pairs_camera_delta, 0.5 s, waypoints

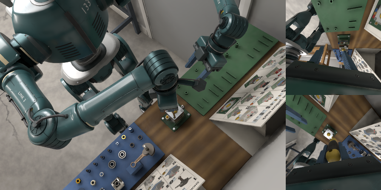R 80 21 696, 20 39 90, 6 91 -41, 33. L 174 -77 809, -38 55 74, 34 83 -45, 60. Base. Camera 888, -20 -40 -89

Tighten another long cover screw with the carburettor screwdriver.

R: position x=+1 y=+1 z=+4 rotation rx=-0.5 ry=+0.9 rz=+2.0 grip=-33 | L: position x=+0 y=+0 z=+0 | base forward=+0 left=+0 turn_left=+0.0
